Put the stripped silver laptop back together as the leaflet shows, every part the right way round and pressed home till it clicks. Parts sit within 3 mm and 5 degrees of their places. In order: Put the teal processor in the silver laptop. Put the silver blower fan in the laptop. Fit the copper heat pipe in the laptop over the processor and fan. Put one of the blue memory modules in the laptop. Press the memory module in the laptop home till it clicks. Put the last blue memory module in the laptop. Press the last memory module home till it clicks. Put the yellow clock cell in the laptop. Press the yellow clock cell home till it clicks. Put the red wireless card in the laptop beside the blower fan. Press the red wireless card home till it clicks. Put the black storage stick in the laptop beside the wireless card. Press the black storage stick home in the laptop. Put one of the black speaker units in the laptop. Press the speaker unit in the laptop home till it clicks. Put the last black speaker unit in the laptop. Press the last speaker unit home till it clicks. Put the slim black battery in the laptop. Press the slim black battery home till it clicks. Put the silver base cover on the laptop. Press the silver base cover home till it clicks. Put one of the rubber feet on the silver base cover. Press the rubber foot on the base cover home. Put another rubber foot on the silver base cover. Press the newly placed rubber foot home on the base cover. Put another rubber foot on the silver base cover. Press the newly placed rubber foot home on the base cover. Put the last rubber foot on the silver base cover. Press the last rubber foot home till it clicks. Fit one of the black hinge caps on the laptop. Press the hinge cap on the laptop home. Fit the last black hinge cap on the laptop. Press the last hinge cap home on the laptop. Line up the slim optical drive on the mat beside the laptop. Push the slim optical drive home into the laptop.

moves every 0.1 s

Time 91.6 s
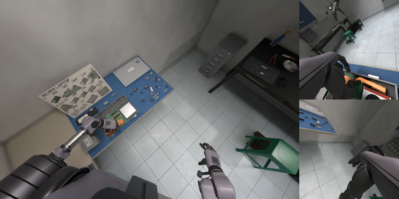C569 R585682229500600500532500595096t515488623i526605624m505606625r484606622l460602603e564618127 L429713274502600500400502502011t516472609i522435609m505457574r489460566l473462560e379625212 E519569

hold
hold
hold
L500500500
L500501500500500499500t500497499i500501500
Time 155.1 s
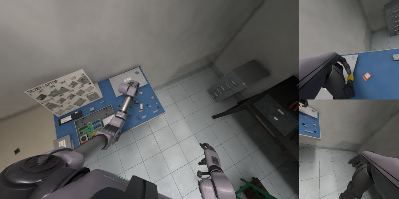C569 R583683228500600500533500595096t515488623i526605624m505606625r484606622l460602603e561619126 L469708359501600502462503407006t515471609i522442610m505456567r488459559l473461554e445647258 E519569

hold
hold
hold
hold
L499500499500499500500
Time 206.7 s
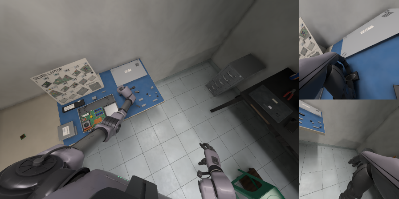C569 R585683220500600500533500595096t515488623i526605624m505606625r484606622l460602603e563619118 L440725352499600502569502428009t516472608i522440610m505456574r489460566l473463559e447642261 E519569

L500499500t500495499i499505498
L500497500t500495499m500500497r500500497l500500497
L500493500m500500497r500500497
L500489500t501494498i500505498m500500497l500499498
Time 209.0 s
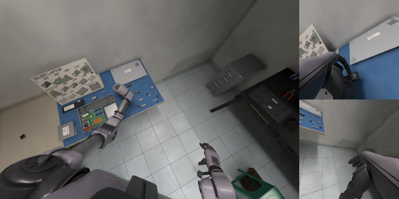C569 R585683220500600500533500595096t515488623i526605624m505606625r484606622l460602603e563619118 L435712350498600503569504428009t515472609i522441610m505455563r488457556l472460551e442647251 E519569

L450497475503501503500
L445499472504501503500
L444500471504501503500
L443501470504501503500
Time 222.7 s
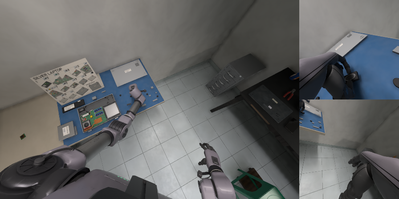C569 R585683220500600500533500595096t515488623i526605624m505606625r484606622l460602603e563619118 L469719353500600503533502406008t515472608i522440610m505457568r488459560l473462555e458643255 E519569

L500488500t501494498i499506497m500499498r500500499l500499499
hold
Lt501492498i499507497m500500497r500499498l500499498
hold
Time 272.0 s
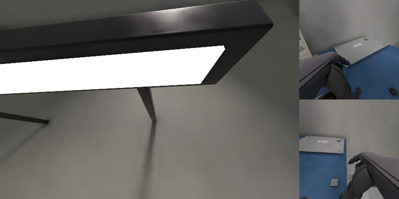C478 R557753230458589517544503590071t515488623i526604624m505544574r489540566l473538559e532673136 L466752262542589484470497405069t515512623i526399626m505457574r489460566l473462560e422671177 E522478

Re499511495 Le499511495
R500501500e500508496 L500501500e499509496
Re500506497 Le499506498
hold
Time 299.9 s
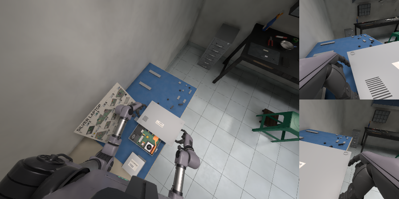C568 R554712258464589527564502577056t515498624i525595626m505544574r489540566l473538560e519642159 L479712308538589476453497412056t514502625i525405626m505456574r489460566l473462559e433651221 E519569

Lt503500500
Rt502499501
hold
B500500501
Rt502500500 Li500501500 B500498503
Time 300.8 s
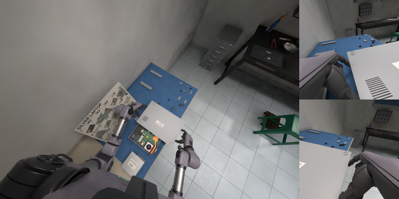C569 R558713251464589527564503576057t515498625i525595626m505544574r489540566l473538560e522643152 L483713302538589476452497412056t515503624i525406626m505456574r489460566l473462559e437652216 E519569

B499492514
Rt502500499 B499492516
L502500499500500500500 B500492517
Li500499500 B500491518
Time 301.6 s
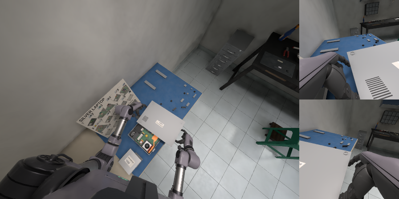C569 R558712253465589527565502576056t515498624i525595626m505544574r489540566l473538560e521643154 L484712304538589476451497413057t515502624i525405626m505456574r489460566l473462559e437652218 E519569

Rt502500501 B500492516
Rt502500501 B500492515
B500493513
B499494511
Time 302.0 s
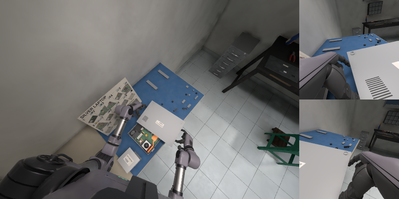C569 R558712252465589528565502576056t515498625i525595626m505544574r489540566l473538560e521643154 L484712304538589475450497413057t515502624i525405626m505456574r489460566l473462559e437652218 E519569

B500496509
B500497506
B500498504
Rt503499500
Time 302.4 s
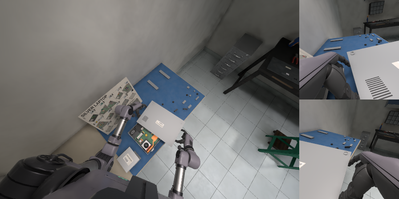C569 R558713252465589527565503576056t515498625i525595626m505544574r489540566l473538560e521643154 L484712304538589475450497413057t515502624i525405626m505456574r489460566l473462559e437652218 E519569

B500499502
Li500501500 B500498503
Lt502499501 B500497506
B500496509
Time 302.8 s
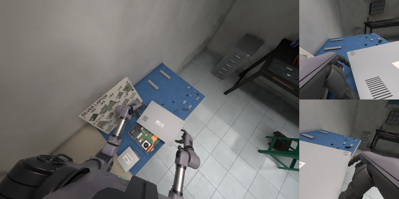C569 R558713252465589527565503576057t515497625i525595626m505544574r489540566l473538560e521643154 L484712304538589475450497413056t515503624i525405626m505456574r489460566l473462559e437652218 E519569

Rt502500499 B499494511
Lt503499500 B499493513
B500492514
B500492516
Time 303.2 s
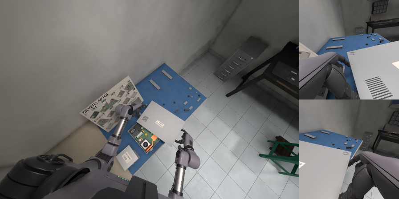C570 R557718254464589527564502577056t515498624i525595626m505544574r489540566l473538560e521648155 L481718305538589476452497412056t515502625i525405626m505456574r489460566l473462559e436657218 E519569

Li500499500 B500491517
Rt502500501 B499491518
Lt503500500 B499491518
Ri500500501 B500491518
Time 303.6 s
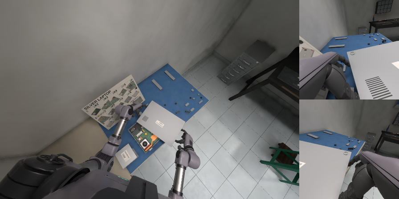C570 R557718254464589527564502576057t515498624i525595626m505544574r489540566l473538560e520648155 L482718305538589476452497413056t515502625i525405626m505456574r489460566l473462559e436657218 E519569

Rt501500500 B500491517
B500491516
Ri500501500 Li500501500 B499492515
B499493513
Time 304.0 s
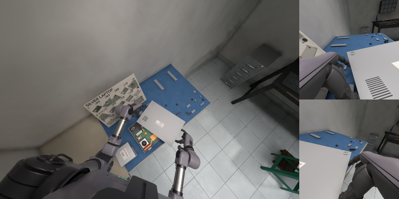C570 R557718254464590527564502577057t515498624i525596626m505544574r489540566l473538560e520648155 L482718304538589476452497412056t515502624i525405626m505456574r489460566l473462559e436657218 E519569

Ri500501499 B500494511
Ri500501499 B500495509
Ri500500499 B500497507
Rt502499500i500498500 B500498505
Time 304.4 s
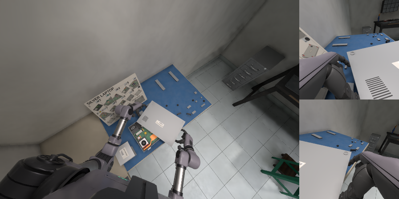C569 R560717253465589527565503576057t515498624i525596625m505544574r489540566l473538560e523647154 L486717304538589476451497413056t515502624i525405626m505456574r489460566l473462559e439656218 E519569

hold
Ri500498500 Li500499500 B500499502
B500498503
Rt502499500 B500497506
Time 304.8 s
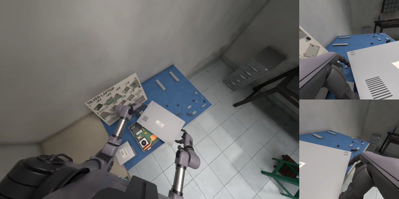C569 R560717253465589527565503576056t515498624i525595625m505544574r489540566l473538560e524647154 L486717304538589476451497413057t515502624i525405626m505456574r489460566l473462559e439656218 E519569

B499496508
B499494511
B500493513
B500492515
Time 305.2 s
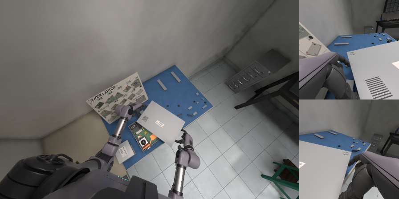C569 R561717253464589527564503576057t515497624i525594625m505544574r489540566l473538560e524647154 L486717304538589476451497413057t515502624i525405626m505456574r489460566l473462559e439656218 E519569

B500492516
Ri500500501 B499491517
B499491517
Li500501500 B500491517
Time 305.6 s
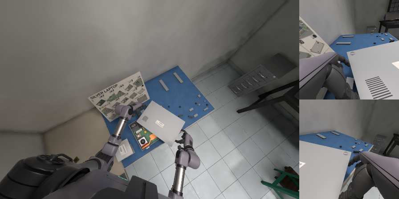C569 R560717253464589527564503576057t515497624i525595626m505544574r489540566l473538560e524647154 L485717304538589476452497413057t515502624i525405626m505456574r489460566l473462559e439656218 E519569

B500491518
B500491518
B499491517
B499492515
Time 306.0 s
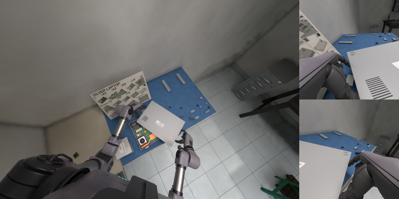C569 R556713256465589527565502576057t515497624i525595626m505544574r489540566l473538560e519644157 L481713307538589476451497413056t515502624i525406626m505456574r489460566l473462559e435653221 E519569

Rt502500501 Lt502499500 B500493513
Li500499500 B500494511
Ri500500499 B500495510
B500496508
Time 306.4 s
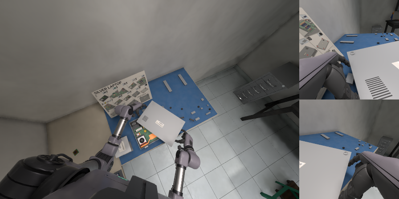C569 R561713254464589527564503577057t515497625i525595626m505544574r489540566l473538560e525643155 L485712304538589476453497412056t515502624i525405626m505456574r489460566l473462559e440652217 E519569

Rt502499499 B500498505
hold
Rt502500499 Lt503500500 B500498505
B499493514
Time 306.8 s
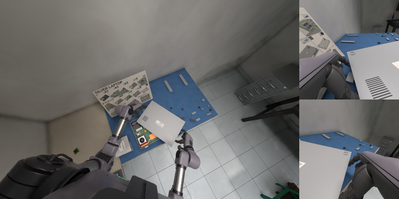C569 R561713254464589527563503577057t515498624i525595625m505544574r489540566l473538560e525643155 L485712304538589476453497412056t515502624i525405626m505456574r489460566l473462559e440652217 E519569

B499486525
Rt502500500i500499501 Li500501500 B499480537
Lt503501500 B500474548
B500470559
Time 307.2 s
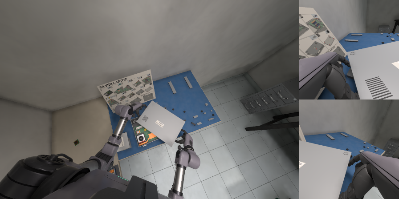C569 R559713254464589527564502577056t515498624i525595626m505544574r489540566l473538560e521643155 L484713304538589476452497412056t515502624i525406626m505456574r489460566l473462559e437653219 E519569

B500465567
B500462573
Lt502500501 B500459579
Li500499500 B500458581
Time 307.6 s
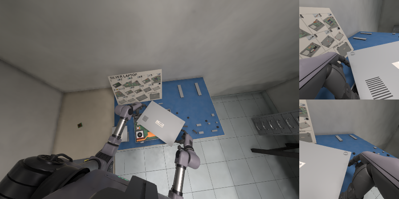C568 R559710253465590528566502575056t515498624i525595626m505544574r489540566l473538560e521641155 L485710305538589475450497413057t515503624i525406626m505456574r489460566l473462559e437650220 E519569

Rt502500501 B501457583
Lt502499500 B501457581
B501459579
Rt502500500 Lt503499500 B500461576
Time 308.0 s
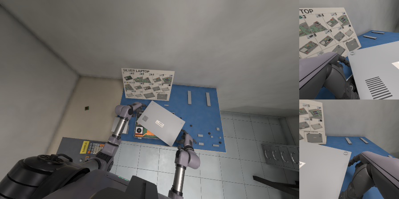C569 R560718256465590527565502576056t515498625i525595626m505544574r489540566l473538560e523648158 L485718307538589476451497413057t515502625i525405626m505456574r489460566l473462559e439658221 E519569

B500463572
B500467564
Ri500500499 B500471556
B499476545
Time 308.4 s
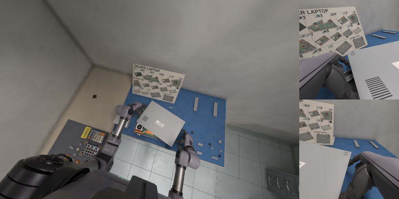C569 R553717253465590527564502576056t515498625i525595625m505544574r489540566l473538560e515647154 L478717304538589476452497413056t515502624i525405626m505456574r489460566l473462559e431656219 E519569

B499482534
B500489522
B500495511
hold
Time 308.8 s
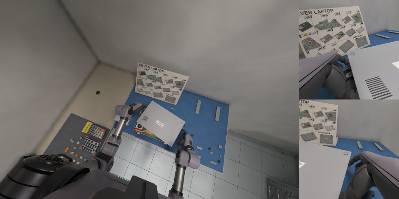C569 R561714251465589527565502576057t515498625i525595625m505544574r489540566l473538560e524644153 L486714302538589476451497413056t515502624i525405626m505456574r489460566l473462559e439653216 E519569

Ri500500501
hold
Ri500499501
hold
hold
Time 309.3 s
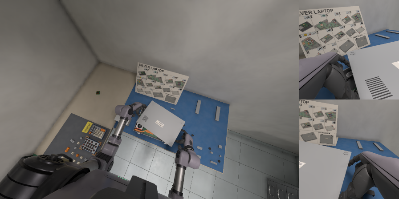C569 R561714251465589527565502576056t515498625i525595626m505544574r489540566l473538560e524644153 L486714302538589476451497413056t515502624i525405626m505456574r489460566l473462559e440653216 E519569

R500501501500498500500 L497500497500498500500i500501500
R500502503500497500500 L494501494500497500500t503500500
R500502503500496500500 L493502491500496500500
R499502504501496500500 L493502491501496500500
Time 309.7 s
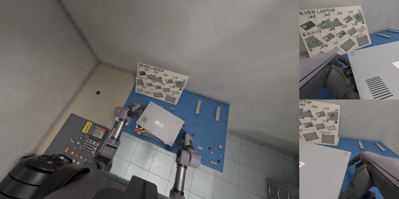C569 R561714252463589526561502579056t516498625i525595626m505544574r489540566l473538560e526645153 L484714300539589477455497411056t516502624i525406626m505456574r489460566l473462559e438653213 E519569

R499502503501496500500t501500499i500499499 L494501491501496500500
R499502503500496500500 L493501491500495500500i500499500
R499501504500496500500 L493501491500495500500
R498501505500496500500 L493502491500496500500
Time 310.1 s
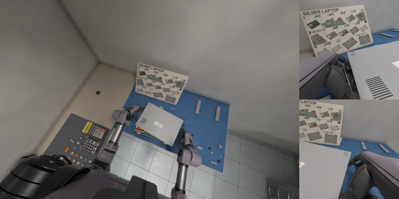C569 R561715253462589524557502582056t516498624i525594625m505544574r489540566l473538560e528645154 L481715297539590480460497409057t516502624i525405626m505456574r489460566l473462559e436652208 E519569

R498501504500496500500 L493501492500496499500t501499500
R498502504501496500500 L493502492500495499500
R498502504501496500500t501501501i500500501 L493502491500495500500t501500500
R498501504500496500500 L494502491500496500500
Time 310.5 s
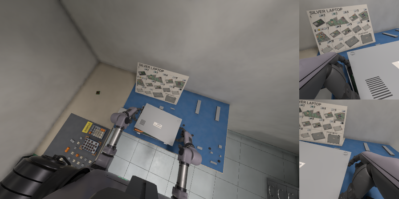C569 R560716255461589523552501585056t515498624i525595626m505544574r489540566l473538560e530646155 L477715293541590483466498406056t515502624i525405626m505456574r489460566l473462559e434651203 E519569

R498501504500495500500t500500501i500501501 L494501492501496500500
R497501505500495500500 L493501492501496499500
R498501504500496500500 L493501491500495499500
R497500504500496500500 L493501491500495500500t501500500
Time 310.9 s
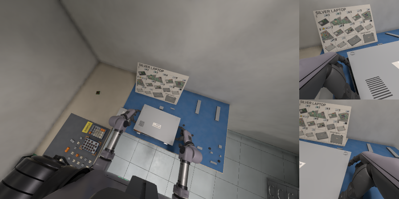C569 R559716256460589520547501588057t515498625i525596626m505544574r489540566l473538560e531647157 L474716290542589486471498404056t515502624i525405626m505456574r489460566l473462559e432650198 E519569

R497500504500496500500t501499500i500500499 L493501492500496500500
R497500504500496500500 L494502492500497499500
Ri500500499 L496501496500498499500
R499500502
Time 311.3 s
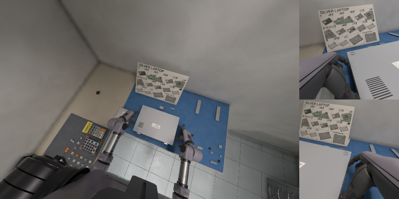C569 R558717257459589518543501590057t515497625i525595625m505544574r489540566l473538560e532648159 L472716288544589488475499403056t515502624i525405626m505456574r489460566l473462559e431648195 E519569

hold
Li500501499
hold
R500501500 L500501499
R500503500i500500501 L501503499
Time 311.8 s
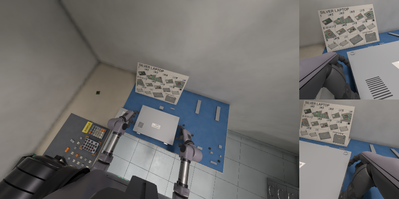C569 R558717258459589518543501590057t515497625i525595625m505544574r489540566l473538560e532648159 L472716288543589488475499403056t515502624i525406625m505456574r489460566l473462559e431648195 E519569

R500504500501500499500 L500504499i500501501
R499504500t501500499 L500504500
R499504500500500500500i500499500 L500504501500499500500
R500504500498499502500 L500504501499499501500i500499501
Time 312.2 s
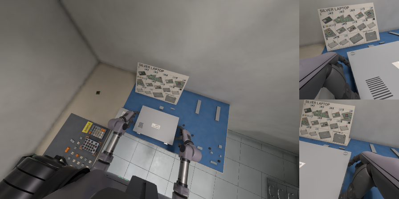C569 R558719258459589518543501590056t515498624i525595626m505544574r489540566l473538560e532648159 L472719288543589488476498403056t515502624i525406626m505456574r489460566l473462559e431648195 E519569

R502503500497498502500 L500503501498500501500
R502502501t501500500 L500503501i500499500
R501503500 L499503501t501500501
R501503500t500500501 L498504500
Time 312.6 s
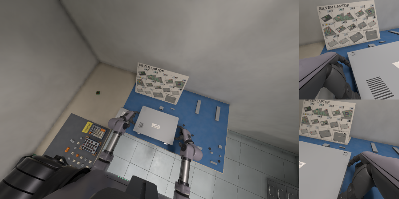C569 R559720258457589516541503591056t516498624i525595626m505544574r489540566l473538560e534649160 L472719288543589486475497403058t517504625i525405626m505456574r489460566l473462559e431649196 E519569

R502504499 L498504500t499499501
R502504498 L498504499t498498500
R502502498 L498502499t498498500
R504496498 L497498500t497498500
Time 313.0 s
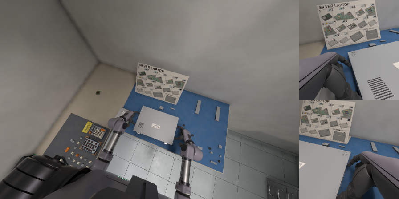C569 R559721257457589516541504591056t515497625i525594626m505544574r489540566l473538560e535649160 L471720288543589485475496403057t515502625i525405626m505456574r489460566l473462559e430649197 E519569

R503490499 L497492501t499500500
R499487500 L500487500
R493487502 L506487497
R486492505 L514491495
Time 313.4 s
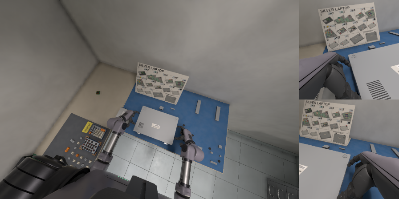C569 R558715258458589516541504591056t515498625i525594626m505544574r489540566l473538560e534648159 L472715288543589486475497403057t514503625i525405626m505456574r489460566l473462559e430648195 E519569

R480496508 L521496493
R477500509 L524500492
R479501507 L521501493
R488501504 L511501496
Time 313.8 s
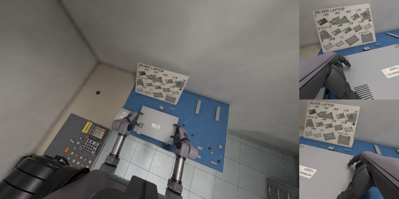C569 R550715261458589516541504591056t516498625i525594626m505544574r489540566l473538560e524648163 L481715285543589486475497403057t514503625i525405626m505456574r489460566l473462559e441648192 E519569

hold
hold
R503504499501501500500 L500504501499498499500
R504507498502502499500 L499507500
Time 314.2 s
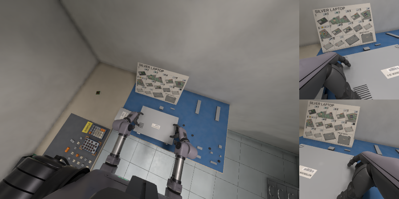C569 R550716261458589517542503591056t515498625i525594626m505544574r489540566l473538560e524648163 L481716285543589486477496403057t514503625i525405626m505456574r489460566l473462559e441648192 E519569

R503507497 L499508500499498500500
R501506498 L499506500
R500505500 L500504501
R500505500t499501500 L500505500
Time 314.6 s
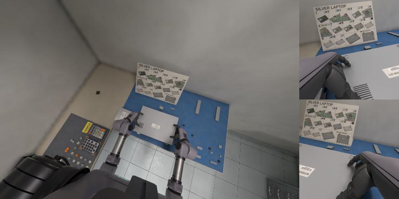C569 R551718260458589518543502590058t517496624i525594626m505544574r489540566l473538560e525648163 L480718285544589486478496403058t515504625i525406626m505456574r489460566l473462559e441648193 E519569

R499505499t498502500
Rt497503500
R498504499 Lt500497499
Rt496504500 Li500498499
